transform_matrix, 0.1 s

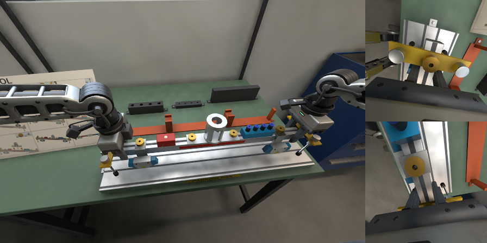R 389 -431 110, 0 0 -100, 100 -1 0, 30. L 391 147 110, 0 1 -100, 100 -1 0, 30. Base. Head -7 46. Camera 121 -10 507, 69 -8 -72, -12 -99 0
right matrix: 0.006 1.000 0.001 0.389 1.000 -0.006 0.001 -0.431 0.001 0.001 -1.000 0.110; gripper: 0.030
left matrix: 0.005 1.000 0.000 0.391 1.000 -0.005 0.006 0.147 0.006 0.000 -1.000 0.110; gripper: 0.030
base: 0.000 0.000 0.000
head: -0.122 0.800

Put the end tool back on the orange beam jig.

right matrix: 0.006 1.000 0.003 0.388 1.000 -0.006 -0.001 -0.431 -0.001 0.003 -1.000 0.113; gripper: 0.000
left matrix: 0.005 1.000 -0.003 0.390 1.000 -0.005 0.004 0.147 0.004 -0.003 -1.000 0.113; gripper: 0.000
